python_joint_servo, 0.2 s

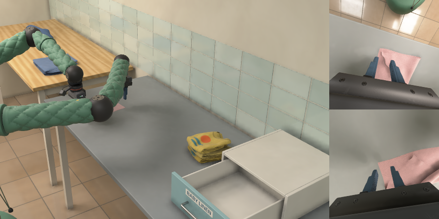R joints 94 32 -89 84 95 -95 -38, 880 -125 62, -6 -1 -100, -100 0 6, 36. L joints 106 18 -100 111 101 -81 92, 620 -121 56, 1 0 -100, -1 100 0, 32. Torso joints 462. Base. Camera -135 -1909 1020, 53 72 -45, 81 -59 1
right.servo_j([1.644, 0.554, -1.555, 1.469, 1.663, -1.666, -0.656])
right.gripper.move(0.036)
left.servo_j([1.842, 0.312, -1.738, 1.939, 1.766, -1.407, 1.601])
left.gripper.move(0.032)
torso.move(0.462)
base.move(0.000, 0.000, 0.000)

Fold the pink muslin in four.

right.servo_j([1.644, 0.554, -1.554, 1.468, 1.662, -1.666, -0.656])
left.servo_j([1.841, 0.311, -1.737, 1.935, 1.770, -1.411, 1.594])
